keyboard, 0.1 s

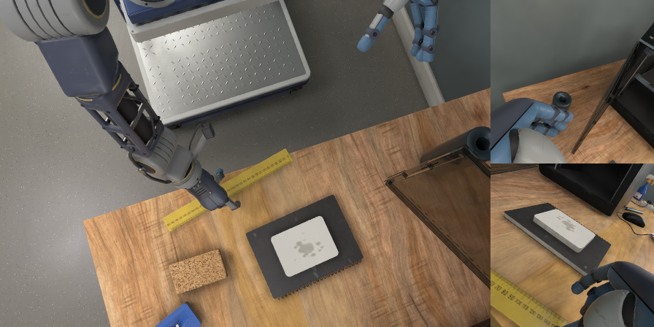R -33 916 107, 34 92 20, 49 1 -87, 43, tips 14 1 103, 13 77 102, 5 36 63, -8 34 56. L 202 538 247, -18 53 -83, -93 -35 -2, 81, tips 13 10 103, 18 -89 104, 3 -89 105, -11 -90 102. Camera 953, 0 99 17, 100 0 0

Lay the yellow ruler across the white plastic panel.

R> d1 f7 w1 x13 thumb 0 1 -1 index 0 1 1
